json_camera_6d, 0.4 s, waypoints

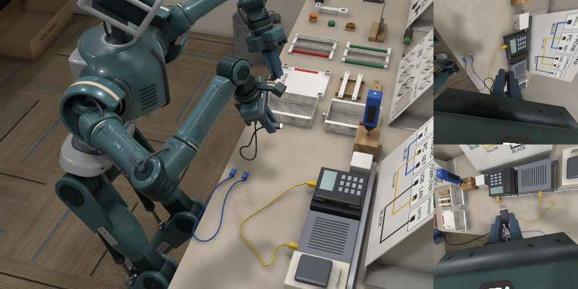R 135 -49 1574, 46 57 67, -13 80 -59, 15. L 166 -199 1760, 34 90 28, 63 0 -77, 8. Base. Camera 1293, 0 -78 -63
{"right": {"position": [0.135, -0.049, 1.574], "rotation": [0.875, -0.181, -0.448, -0.135, 0.798, -0.587], "gripper": 0.015}, "left": {"position": [0.166, -0.199, 1.760], "rotation": [0.696, -0.437, 0.569, 0.633, -0.001, -0.775], "gripper": 0.008}, "base": [0.000, 0.000, 0.000]}

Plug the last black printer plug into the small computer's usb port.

{"right": {"position": [0.126, -0.028, 1.546], "rotation": [0.875, -0.177, -0.450, -0.158, 0.775, -0.613], "gripper": 0.000}, "left": {"position": [0.163, -0.180, 1.733], "rotation": [0.790, -0.377, 0.483, 0.526, 0.013, -0.850], "gripper": 0.000}, "base": [0.000, 0.000, 0.000]}
